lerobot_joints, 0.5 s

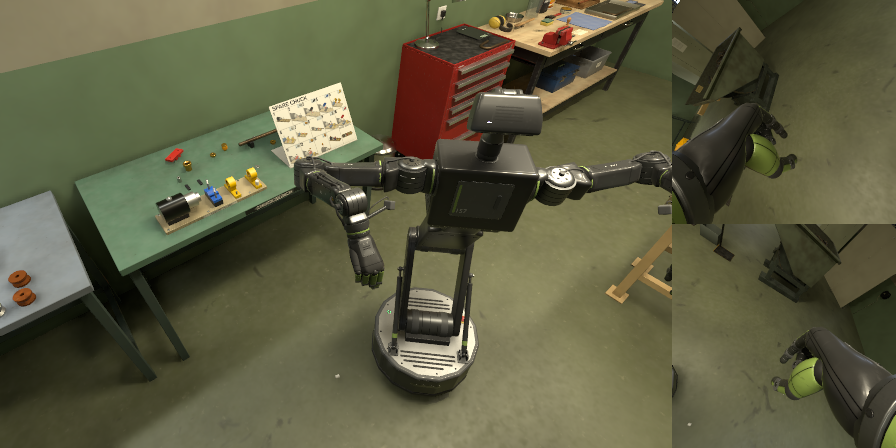R joints 97 85 -74 120 97 -73 7, 401 -316 1147, 0 -1 -100, 87 50 -1, 14, tips 15 27 125, 15 67 125, 7 44 74, -10 40 66, -21 39 60. L joints 80 110 -59 115 104 -71 -2, 329 474 1155, 1 0 -100, -99 17 -1, 17, tips 15 -24 124, 15 -69 126, 7 -44 74, -10 -41 66, -21 -39 59. Torso joints 472. Base. Camera 1026 -335 1980, -70 -8 -71, -12 99 0
{"right_j1.pos": 96.9, "right_j2.pos": 85.1, "right_j3.pos": -73.9, "right_j4.pos": 120.2, "right_j5.pos": 97.4, "right_j6.pos": -73.0, "right_j7.pos": 7.4, "right_grip.pos": 14, "right_thumb_x.pos": 15.3, "right_thumb_y.pos": 26.7, "right_thumb_z.pos": 124.7, "right_index_x.pos": 15.3, "right_index_y.pos": 66.9, "right_index_z.pos": 125.4, "right_middle_x.pos": 6.6, "right_middle_y.pos": 43.7, "right_middle_z.pos": 74.2, "right_ring_x.pos": -9.8, "right_ring_y.pos": 40.2, "right_ring_z.pos": 65.8, "right_little_x.pos": -21.5, "right_little_y.pos": 39.1, "right_little_z.pos": 59.6, "left_j1.pos": 80.2, "left_j2.pos": 110.4, "left_j3.pos": -58.9, "left_j4.pos": 115.4, "left_j5.pos": 104.2, "left_j6.pos": -70.7, "left_j7.pos": -1.9, "left_grip.pos": 18, "left_thumb_x.pos": 15.2, "left_thumb_y.pos": -24.1, "left_thumb_z.pos": 124.2, "left_index_x.pos": 15.1, "left_index_y.pos": -69.5, "left_index_z.pos": 125.7, "left_middle_x.pos": 6.5, "left_middle_y.pos": -43.7, "left_middle_z.pos": 74.1, "left_ring_x.pos": -9.6, "left_ring_y.pos": -40.7, "left_ring_z.pos": 65.7, "left_little_x.pos": -21.2, "left_little_y.pos": -38.9, "left_little_z.pos": 59.5, "t1.pos": 471.8, "forward.pos": 0.0, "left.pos": 0.0, "turn_left.pos": 0.0}

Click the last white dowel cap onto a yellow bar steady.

{"right_j1.pos": 96.8, "right_j2.pos": 85.9, "right_j3.pos": -73.8, "right_j4.pos": 120.3, "right_j5.pos": 97.9, "right_j6.pos": -72.7, "right_j7.pos": 6.6, "right_grip.pos": 14, "right_thumb_x.pos": 15.0, "right_thumb_y.pos": 26.2, "right_thumb_z.pos": 124.7, "right_index_x.pos": 15.4, "right_index_y.pos": 67.4, "right_index_z.pos": 124.7, "right_middle_x.pos": 6.6, "right_middle_y.pos": 43.7, "right_middle_z.pos": 74.3, "right_ring_x.pos": -9.8, "right_ring_y.pos": 40.3, "right_ring_z.pos": 65.7, "right_little_x.pos": -21.2, "right_little_y.pos": 39.1, "right_little_z.pos": 60.2, "left_j1.pos": 80.4, "left_j2.pos": 110.8, "left_j3.pos": -58.4, "left_j4.pos": 116.3, "left_j5.pos": 104.1, "left_j6.pos": -71.0, "left_j7.pos": -1.2, "left_grip.pos": 18, "left_thumb_x.pos": 15.1, "left_thumb_y.pos": -24.2, "left_thumb_z.pos": 124.2, "left_index_x.pos": 15.8, "left_index_y.pos": -69.0, "left_index_z.pos": 126.0, "left_middle_x.pos": 6.5, "left_middle_y.pos": -43.7, "left_middle_z.pos": 74.2, "left_ring_x.pos": -9.7, "left_ring_y.pos": -40.7, "left_ring_z.pos": 65.8, "left_little_x.pos": -20.7, "left_little_y.pos": -39.2, "left_little_z.pos": 59.5, "t1.pos": 471.7, "forward.pos": 31.0, "left.pos": 50.2, "turn_left.pos": 0.0}
